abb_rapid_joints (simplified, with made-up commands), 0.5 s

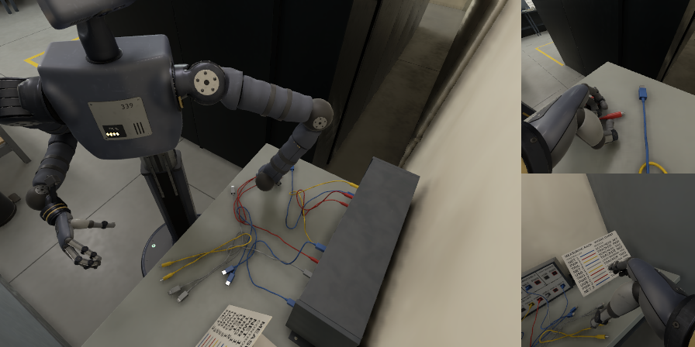R joints -43 8 9 138 74 -43 -2, 315 -115 242, 22 86 -46, 97 -14 20, 96, tips 15 -12 123, 21 106 124, 4 106 125, -13 107 122, -28 104 102. L joints 37 72 -122 107 -119 65 77, 15 472 10, -12 49 -86, 98 22 -1, 12, tips 17 -28 107, 17 -66 108, 6 -43 74, -10 -40 66, -21 -39 59. Torso joints 881. Base. Camera 749 209 979, -62 16 -77, 22 98 3
T_ROB_R: MoveAbsJ [-42.9,7.6,8.5,137.6,73.7,-43.1,-2.2], v10, fine, tool0;
T_ROB_R: g_MoveTo 96.0;
T_ROB_R: Set_thumb [15.0,-12.1,123.0];
T_ROB_R: Set_index [21.1,105.7,124.2];
T_ROB_R: Set_middle [4.0,106.4,125.3];
T_ROB_R: Set_ring [-12.5,106.8,121.6];
T_ROB_R: Set_little [-28.2,104.4,102.2];
T_ROB_L: MoveAbsJ [37.4,72.4,-121.6,107.3,-118.8,64.6,76.8], v10, fine, tool0;
T_ROB_L: g_MoveTo 11.7;
T_ROB_L: Set_thumb [17.5,-27.9,106.5];
T_ROB_L: Set_index [17.3,-66.1,107.8];
T_ROB_L: Set_middle [6.5,-43.3,74.0];
T_ROB_L: Set_ring [-9.8,-39.9,66.2];
T_ROB_L: Set_little [-21.0,-39.1,59.3];
Set_torso [881.3];
Set_base [0.0,0.0,0.0];

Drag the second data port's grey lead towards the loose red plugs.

T_ROB_R: MoveAbsJ [-42.7,7.6,8.5,137.6,73.6,-43.1,-2.0], v10, fine, tool0;
T_ROB_R: Set_thumb [14.9,-12.0,123.1];
T_ROB_R: Set_index [21.1,105.6,124.3];
T_ROB_R: Set_middle [3.9,106.3,125.3];
T_ROB_R: Set_ring [-12.6,106.7,121.6];
T_ROB_R: Set_little [-28.2,104.3,102.2];
T_ROB_L: MoveAbsJ [42.5,82.1,-115.2,113.1,-100.4,68.5,79.5], v150, fine, tool0;
T_ROB_L: g_MoveTo 24.7;
T_ROB_L: Set_thumb [16.5,-18.9,107.5];
T_ROB_L: Set_index [16.3,-74.1,107.8];
T_ROB_L: Set_middle [6.5,-43.6,73.7];
T_ROB_L: Set_ring [-9.9,-40.0,65.6];
T_ROB_L: Set_little [-21.6,-39.1,58.9];
